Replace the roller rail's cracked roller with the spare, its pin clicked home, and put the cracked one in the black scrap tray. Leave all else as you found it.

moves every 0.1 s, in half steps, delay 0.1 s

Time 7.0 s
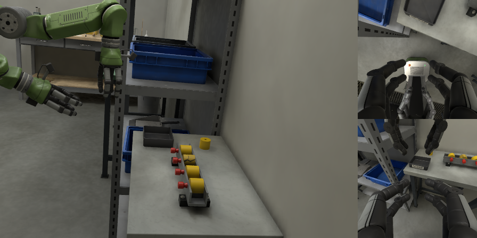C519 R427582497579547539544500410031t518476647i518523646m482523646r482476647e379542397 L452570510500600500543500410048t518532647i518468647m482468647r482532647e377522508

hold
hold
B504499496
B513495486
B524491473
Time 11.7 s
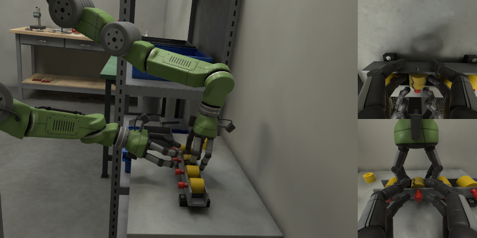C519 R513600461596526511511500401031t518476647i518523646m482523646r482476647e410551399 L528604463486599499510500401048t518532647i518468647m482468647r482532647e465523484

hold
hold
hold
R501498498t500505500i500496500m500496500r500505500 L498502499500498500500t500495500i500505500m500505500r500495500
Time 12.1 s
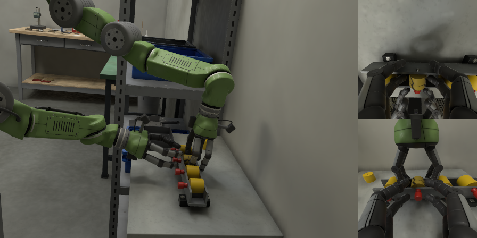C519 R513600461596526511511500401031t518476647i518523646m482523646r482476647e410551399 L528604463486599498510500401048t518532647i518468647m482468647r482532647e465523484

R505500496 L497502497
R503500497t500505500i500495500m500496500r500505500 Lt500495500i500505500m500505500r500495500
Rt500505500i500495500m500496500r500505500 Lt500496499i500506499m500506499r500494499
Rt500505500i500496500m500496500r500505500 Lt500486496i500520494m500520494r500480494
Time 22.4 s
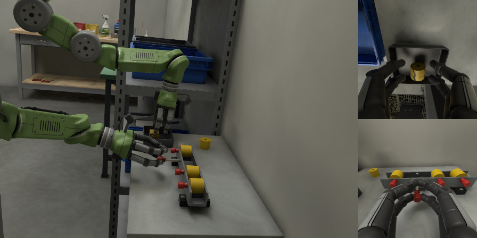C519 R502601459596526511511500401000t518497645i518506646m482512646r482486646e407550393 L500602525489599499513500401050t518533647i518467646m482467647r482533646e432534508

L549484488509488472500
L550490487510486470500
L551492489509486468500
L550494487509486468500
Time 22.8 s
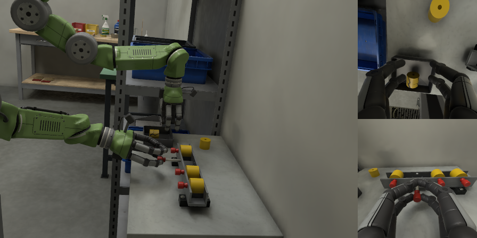C519 R502601459596526511511500401000t518497645i518506646m482512646r482486646e407551393 L511599523509599506523503403050t518533647i518467646m482467647r482533646e429537506

L550496487509486468500
L550496487509488468500
L550496487509488468500
L552496487509486468500
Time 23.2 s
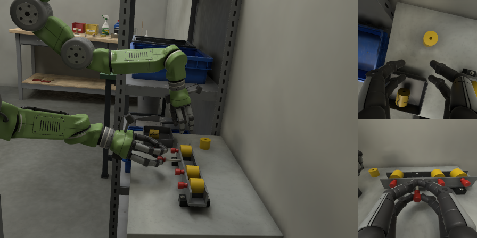C519 R502601459596526511511500401000t518497645i518506646m482512646r482486646e407550393 L523598521530594514533503406050t518533647i518467646m482467647r482533646e427541504

L549496488510486470500
L545496489509488472500
L535498490508492477500
L525498493505494482500
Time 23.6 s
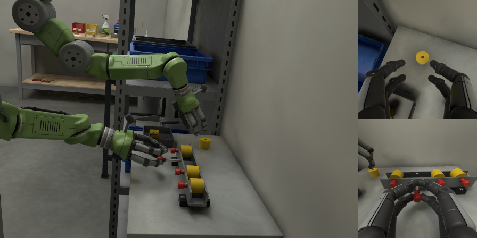C519 R502601459596526511511500401000t518497645i518506646m482512646r482486646e407550393 L534597518546586523543501410050t518533647i518467646m482467647r482533646e428543502

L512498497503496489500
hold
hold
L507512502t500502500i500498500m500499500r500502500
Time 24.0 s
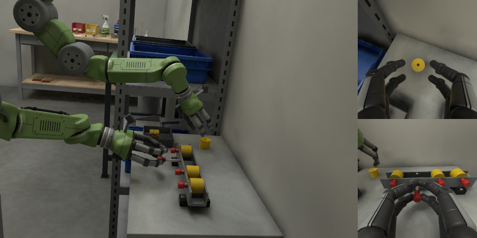C519 R502601459596526511511500401000t518497645i518506646m482512646r482486646e407550393 L537597518551582526545500411050t518533647i518467646m482467647r482533646e427544501

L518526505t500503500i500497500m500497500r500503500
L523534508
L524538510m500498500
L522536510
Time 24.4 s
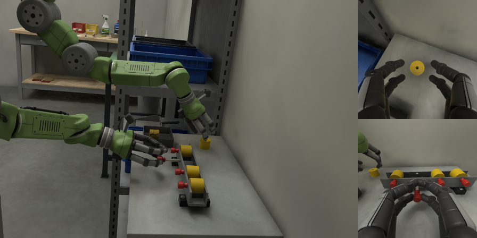C519 R502601459596526511511500401000t518497645i518506646m482512646r482486646e407551393 L541603519551582526545500411055t518536647i518464646m482464647r482535646e433544502

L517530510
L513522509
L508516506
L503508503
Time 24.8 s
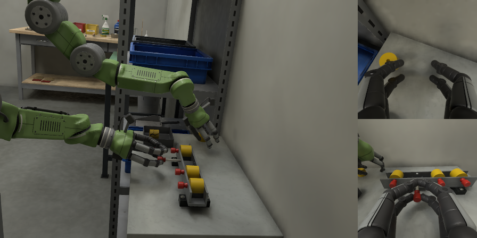C519 R502601459596526511511500401000t518497645i518506646m482512646r482486646e407550393 L545610521551582526545500411055t518536647i518464646m482464647r482536646e437543502

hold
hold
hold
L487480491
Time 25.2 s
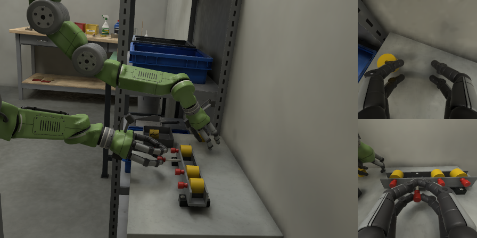C519 R502601459596526511511500401000t518497645i518506646m482512646r482486646e407550393 L545611521551582526545500411055t518536647i518464646m482464647r482536646e438543502

L476462488
L467448495500498500500
L465446510500494500500
L477464542500484500500
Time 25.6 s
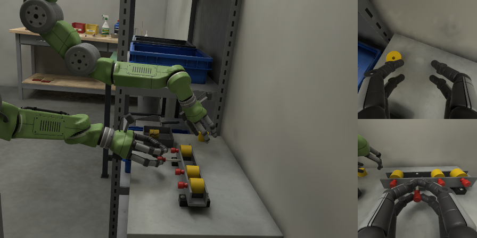C519 R502601459596526511511500401000t518497645i518506646m482512646r482486646e407550393 L539601521551582526546500411055t518536647i518464646m482464647r482536646e430544502

L492488571500478500500
L505512576500480500500
L516528562500486500500
L521536542500492500500
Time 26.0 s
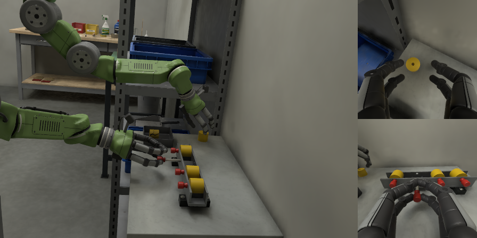C519 R502601459596526511511500401000t518497645i518506646m482512646r482486646e407551393 L540603536547582533558499419055t518536647i518464646m482464647r482536646e435543505

L519538523
L515532514502500499500
L511524509
L505512503
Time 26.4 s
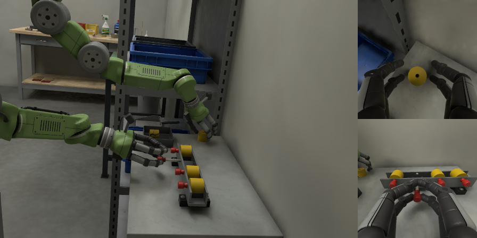C519 R502601459596526511511500401000t518497645i518506646m482512646r482486646e407550393 L544610540546582534559500419055t518536647i518464646m482464647r482536646e441542507

hold
L499498498
hold
Lt500497500i500503500m500503500r500498500
Lt500492500i500508500m500508500r500492500
Lt500488500i500512500m500512500r500488500
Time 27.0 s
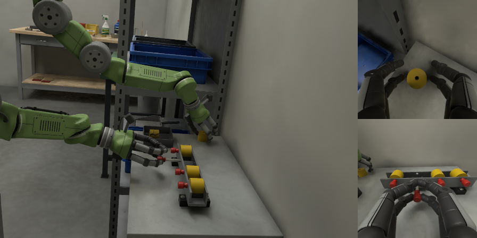C519 R502601459596526511511500401000t518497645i518506646m482512646r482486646e407550393 L545611540547582534559500419053t518534647i518465646m482465647r482535646e441542507

Lt500496500i500504500m500504500r500496500
Lt500490498i500514497m500515497r500486497
Lt500478492i500531488m500531487r500470488
Lt500467484i500544476m500545475r500455476
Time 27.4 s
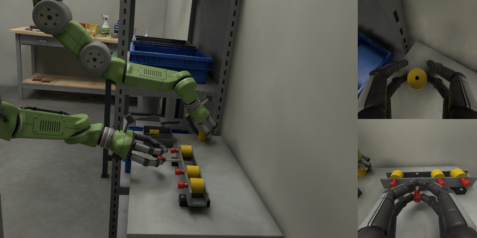C519 R502601459596526511511500401000t518497645i518506646m482512646r482486646e407550393 L545611540547582534559500419029t518523646i518478645m482475646r482526646e441542507

Lt500475487i500534480m500544475r500456476
Lt500515506i500480509m500501501r500498501
hold
L498494501t500514506m500502502
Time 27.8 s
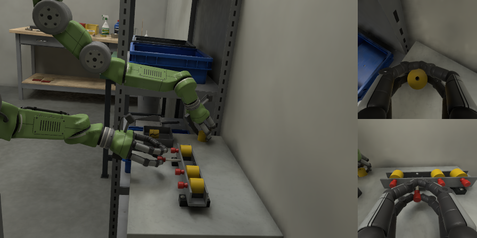C519 R502601459596526511511500401000t518497645i518506646m482512646r482486646e407550393 L545611540547582534559500419003t518512643i518493641m482475646r482526646e441542507

L498478501r500496500
L497458497m500505500r500495500
L498440480499504502500r500494500
L496438457498508507500m500506498
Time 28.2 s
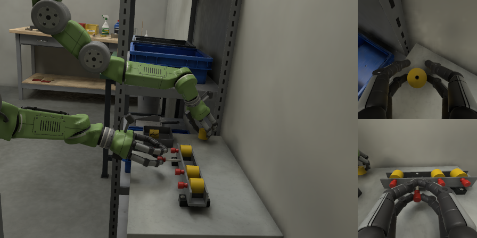C519 R502601459596526511511500401000t518497645i518506646m482512646r482486646e407550393 L545605539547582533559500419029t518523647i518478647m482474648r482526648e439541506

L494454431496514514500m500507498r500493499
L493478406493518519500r500493498
L494492395493520519500m500507498r500492498
L494496395493520519500m500508497r500492497
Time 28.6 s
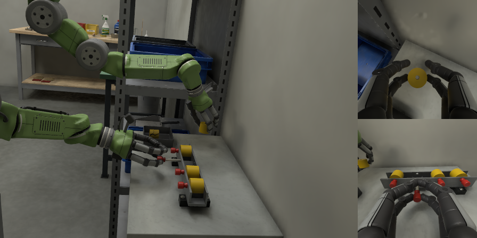C519 R502601459596526511511500401000t518497645i518506646m482512646r482486646e407551393 L543597523541587526549502413029t518523647i518477647m482474648r482526648e441539502

L492498396491520519500r500492497
L492496396491520519500m500509497r500491497
L492496394491520519500
L492498394491520519500m500510497r500490497
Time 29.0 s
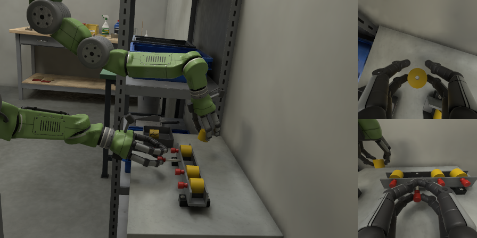C519 R502601459596526511511500401000t518497645i518506646m482512646r482486646e407550393 L541597500532594516536503407029t518523647i518477647m482474647r482525647e445535497

L492498396493522519500
L493496398492520517500m500511497r500489497
L492496400490518517500
L492498409492518517500e539464468
